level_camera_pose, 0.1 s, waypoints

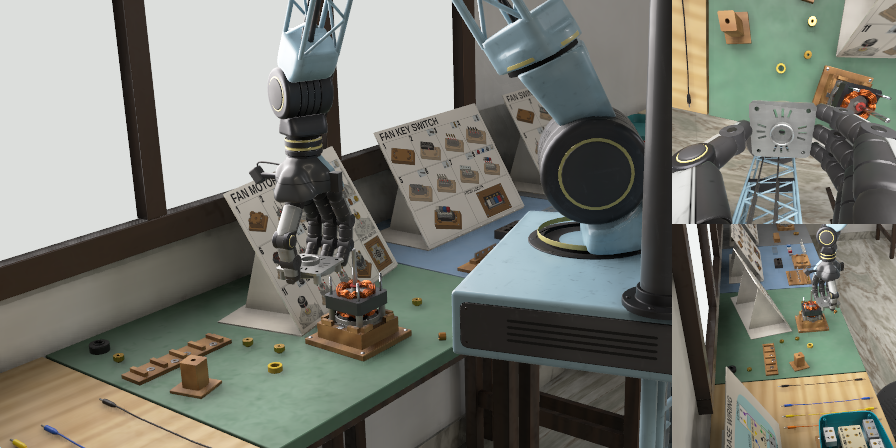R -70 516 1538, 0 100 0, 51 1 86, 79, tips 0 -54 176, 30 47 178, 0 47 178, -30 48 178. Base. Camera 1524, -2 29 96, 100 6 0
R483629635500600500551501586079t500500500i500500500m500500500r500500500 B500500500

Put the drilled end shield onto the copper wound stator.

R486626639500600500553501585064t500516498i500491499m500491499r500490499
